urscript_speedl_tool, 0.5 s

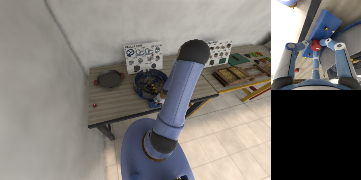R 213 757 420, 3 98 19, -21 -18 96, 26, tips 0 -21 146, 19 10 146, -19 11 147. Base. Camera 809, 0 81 59, 100 0 0

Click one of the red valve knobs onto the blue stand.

speedl(in_tool([0.000, 0.000, 0.001, 0.00, 0.00, 0.00]), a=5)
rq_move(186)
set_thumb([0.000, -0.014, 0.001])
set_index([0.010, 0.007, 0.000])
set_middle([-0.010, 0.005, 0.001])
set_base([0.000, 0.000, 0.000])
